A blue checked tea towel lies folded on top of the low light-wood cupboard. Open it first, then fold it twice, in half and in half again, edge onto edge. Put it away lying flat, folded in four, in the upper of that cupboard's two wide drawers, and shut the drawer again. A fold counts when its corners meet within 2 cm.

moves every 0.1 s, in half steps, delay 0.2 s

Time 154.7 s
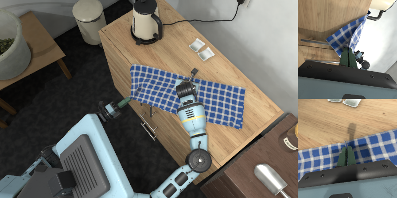C566 R546813414518576563596500472004e544780304 L467831398581486557489401492002e362848321

hold
hold
hold
hold
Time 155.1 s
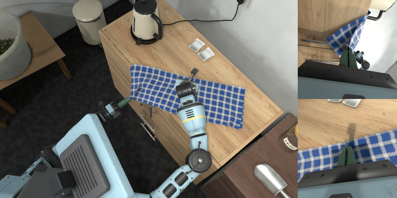C566 R546813414518576563596500472004e544780304 L467831398581486557489401492002e362848321

hold
hold
hold
hold
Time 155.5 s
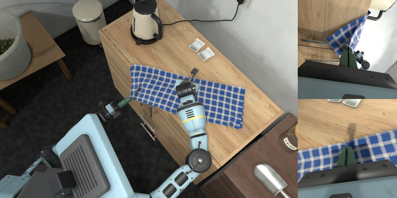C566 R546813414518576563596500472004e544780304 L467831398581486557489401492002e362848321

hold
hold
hold
hold
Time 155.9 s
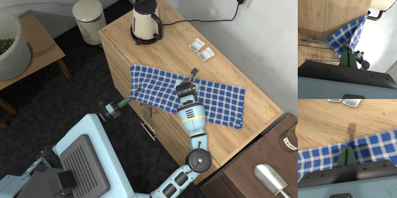C566 R546813414518576563596500472004e544780304 L467831398581486557489401492002e362848321

hold
hold
hold
hold
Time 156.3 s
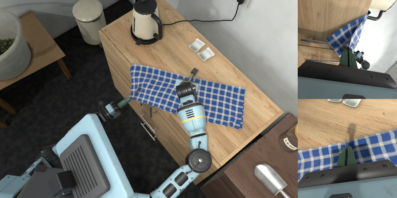C566 R546813414518576563596500472004e544780304 L467831398581486557489401492002e362848321

hold
hold
hold
hold
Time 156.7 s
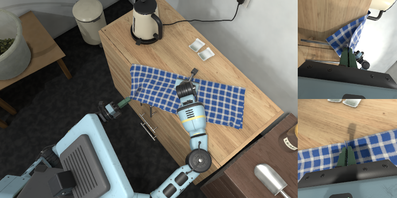C566 R546813414518576563596500472004e544780304 L467831398581486557489401492002e362848321

hold
hold
hold
hold
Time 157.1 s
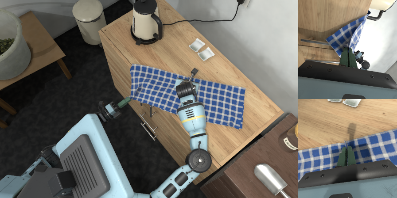C566 R546813414518576563596500472004e544780304 L467831398581486557489401492002e362848321

hold
hold
hold
hold
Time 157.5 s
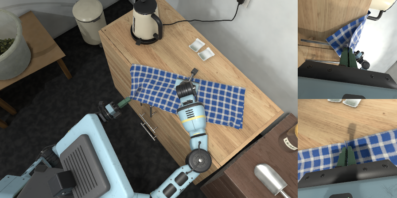C566 R546813414518576563596500472004e544780304 L467831398581486557489401492002e362848321

hold
hold
hold
hold
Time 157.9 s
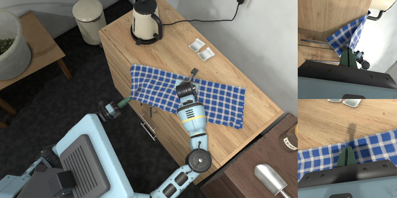C566 R546813414518576563596500472004e544780304 L467831398581486557489401492002e362848321

hold
hold
hold
hold
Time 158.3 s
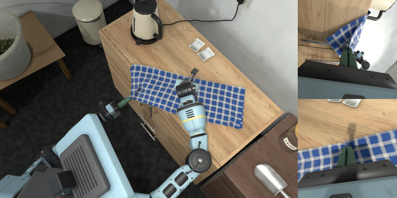C566 R546813414518576563596500472004e544780304 L467831398581486557489401492002e362848321

hold
R497502503499500501514
R493502504496502501532
R489504505496502501500
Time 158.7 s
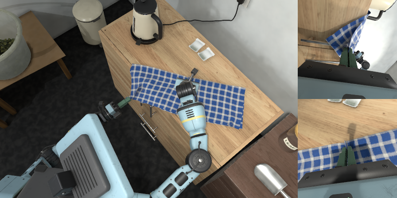C566 R546812414518576562596500472005e544780304 L467831398581486557489401492002e362848321

R484504504
hold
hold
hold
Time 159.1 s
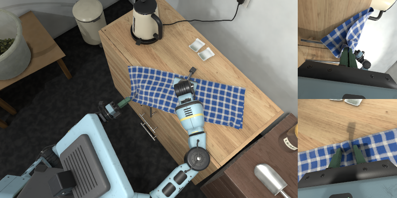C566 R543813415518577561596500471036e543780306 L467831398581486557489401492002e362848321

hold
hold
hold
hold
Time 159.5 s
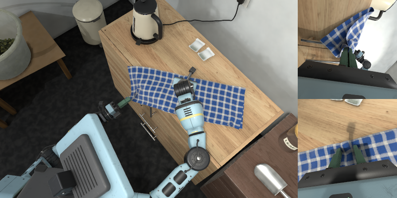C566 R543813415518577561596500471036e543780306 L467831398581486557489401492002e362848321

hold
hold
hold
hold
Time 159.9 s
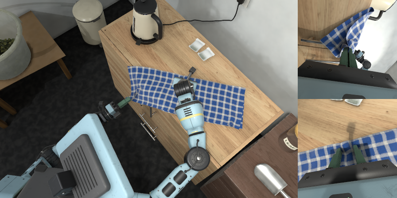C566 R543813415518577561596500471036e543780306 L467831398581486557489401492002e362848321

hold
hold
hold
hold
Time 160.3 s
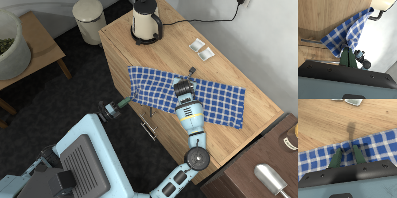C566 R543813415518577561596500471036e543780306 L467831398581486557489401492002e362848321

hold
hold
hold
hold
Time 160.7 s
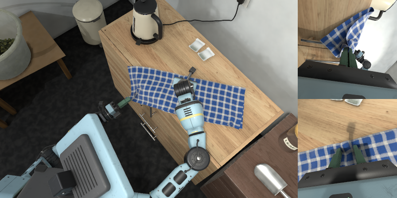C566 R543813415518577561596500471036e543780306 L467831398581486557489401492002e362848321

hold
hold
hold
hold
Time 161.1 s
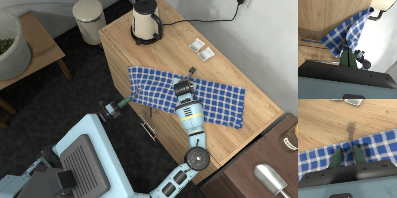C566 R543813415518577561596500471036e543780306 L467831398581486557489401492002e362848321

hold
hold
hold
hold
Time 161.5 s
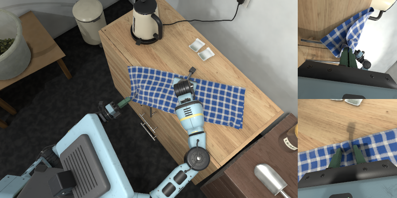C566 R543813415518577561596500471036e543780306 L467831398581486557489401492002e362848321

hold
hold
hold
hold
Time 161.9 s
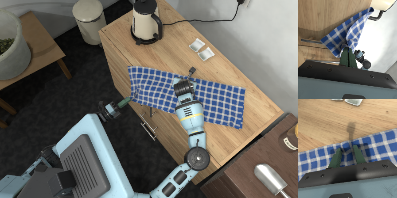C566 R543813415518577561596500471036e543780306 L467831398581486557489401492002e362848321

hold
hold
hold
R499500501503500509500
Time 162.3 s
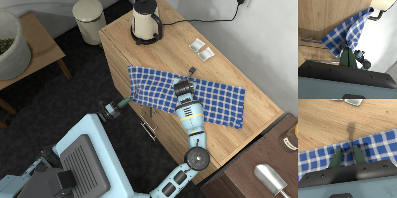C566 R543813415518577561596500471036e543780306 L467831398581486557489401492002e362848321

R499498501504500516512
R496498501502500514500
R490498504503500509516
R489502505501500501500
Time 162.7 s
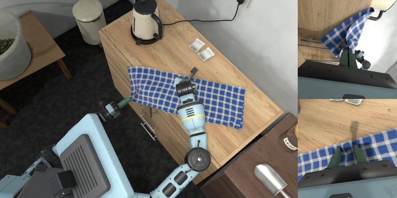C566 R543812415513577562595507471047e543780305 L467831398581486557489401492002e362848321

R490504504497500494500
R491506503496500487500
R496508501495500486500
R500506500496500490500
